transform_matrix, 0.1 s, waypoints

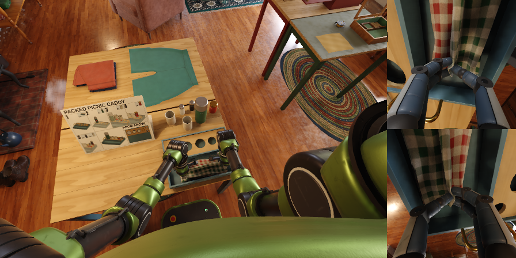R 356 -243 821, 12 0 -99, 99 -1 12, 0, tips 0 -6 143, 12 7 145, -12 6 146. L 357 -15 820, 12 0 -99, -99 1 -12, 0, tips 0 6 143, 12 -6 146, -12 -7 145. Base. Camera 94 -16 1814, 45 -11 -89, -23 -97 0
right matrix: 0.007 0.993 0.119 0.356 1.000 -0.007 0.001 -0.243 0.002 0.119 -0.993 0.821; gripper: 0.000; thumb: 0.000 -0.006 0.143; index: 0.012 0.007 0.145; middle: -0.012 0.006 0.146
left matrix: -0.008 -0.992 0.123 0.357 -1.000 0.008 0.003 -0.015 -0.004 -0.123 -0.992 0.820; gripper: 0.000; thumb: 0.000 0.006 0.143; index: 0.012 -0.006 0.146; middle: -0.012 -0.007 0.145
base: 0.000 0.000 0.000

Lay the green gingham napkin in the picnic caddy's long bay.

right matrix: 0.007 0.993 0.119 0.361 1.000 -0.007 0.001 -0.243 0.001 0.119 -0.993 0.821; thumb: 0.000 0.000 0.140; index: 0.012 0.002 0.142; middle: -0.012 -0.001 0.142
left matrix: -0.007 -0.991 0.133 0.364 -1.000 0.007 0.000 -0.015 -0.001 -0.133 -0.991 0.820; thumb: 0.000 0.000 0.140; index: 0.012 0.002 0.142; middle: -0.012 -0.002 0.143
